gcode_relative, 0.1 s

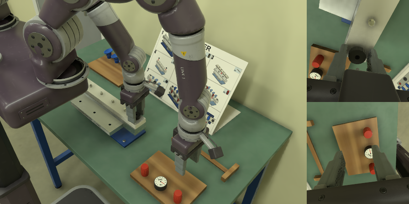R 210 -495 173, 0 0 -100, -100 0 0, 50. L 268 -223 137, 0 0 -100, 98 19 0, 39. Base. Camera -219 -786 838, 54 53 -65, 70 -71 0

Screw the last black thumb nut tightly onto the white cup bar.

T2 G91 G1 X0.0 Y-0.4 Z0.1 A0.0 B0.0 C-0.2 S34.9
